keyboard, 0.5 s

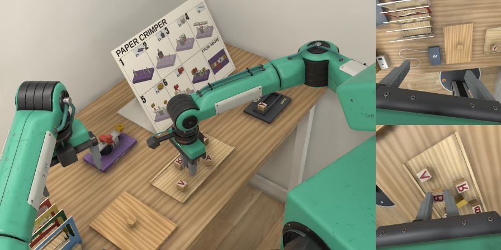R -57 961 822, 0 100 0, -55 0 83, 23. L -289 717 602, 0 100 0, 82 0 57, 110. Camera 1013, -4 70 72, 100 6 0

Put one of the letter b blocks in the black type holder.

R> d2 r40 w4 e6 x4
